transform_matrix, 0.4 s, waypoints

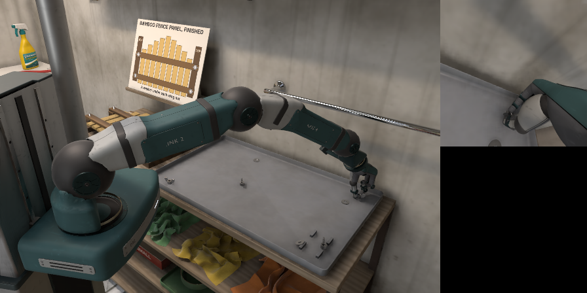R 689 447 20, 0 0 -100, 83 56 0, 3, tips 15 34 124, 16 59 125, 6 44 71. Base. Camera 423 -521 650, -16 87 -46, 98 18 0
matrix: -0.561 0.828 -0.001 0.689 0.828 0.561 0.001 0.447 0.001 0.000 -1.000 0.020; gripper: 0.003; thumb: 0.015 0.034 0.124; index: 0.016 0.059 0.125; middle: 0.006 0.044 0.071
base: 0.000 0.000 0.000

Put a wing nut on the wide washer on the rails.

matrix: -0.563 0.826 -0.002 0.689 0.826 0.563 0.003 0.447 0.004 0.000 -1.000 0.044; gripper: 0.000; thumb: 0.016 0.042 0.122; index: 0.017 0.051 0.123; middle: 0.006 0.044 0.067
